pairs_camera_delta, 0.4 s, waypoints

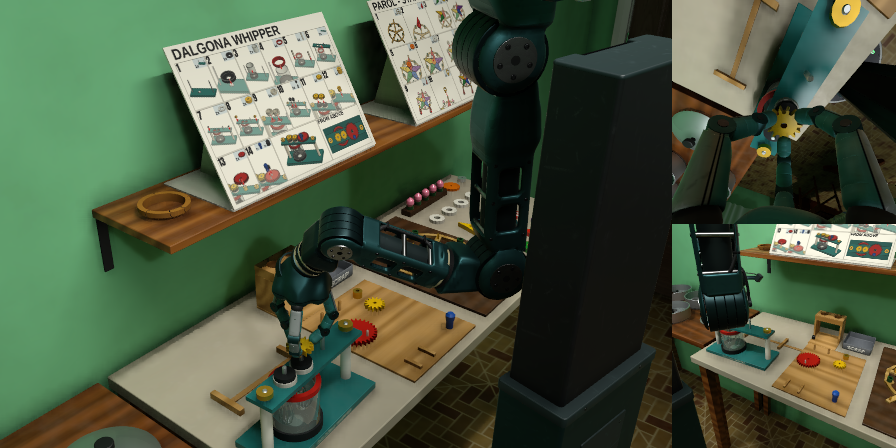R -60 193 1200, -5 88 47, 77 34 -54, 30, tips 0 -19 150, 20 12 151, -25 14 152. Base. Camera 1698, 0 -89 -45

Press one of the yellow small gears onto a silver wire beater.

position x=+0 y=+3 z=+2 rotation rx=+0.0 ry=+0.0 rz=+0.1 grip=-15 thumb thumb_x=+0 thumb_y=+8 thumb_z=-4 index index_x=-15 index_y=-9 index_z=-8 middle middle_x=+19 middle_y=-11 middle_z=-9 | base forward=+0 left=+0 turn_left=+0.0
